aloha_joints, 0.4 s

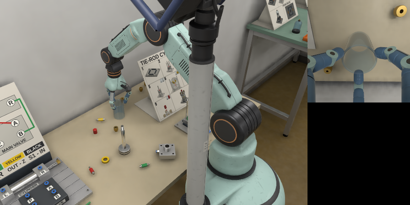R joints -9 45 82 -1 48 -60, 578 91 81, 0 0 -100, 36 93 0, 50, tips 0 -36 147, 32 19 147, -22 12 146. Torso joints 320. Base. Camera -405 609 916, 64 -47 -61, -60 -80 0
[-0.155, 0.789, 1.438, -0.013, 0.843, -1.044, 0.35, 0.000, -0.036, 0.147, 0.032, 0.019, 0.147, -0.022, 0.012, 0.146, 0.320, 0.000, 0.000, 0.000]

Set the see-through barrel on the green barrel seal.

[-0.141, 0.630, 1.568, -0.011, 0.871, -1.058, 0.25, 0.000, -0.029, 0.145, 0.024, 0.013, 0.145, -0.014, 0.009, 0.143, 0.320, 0.000, 0.000, 0.000]
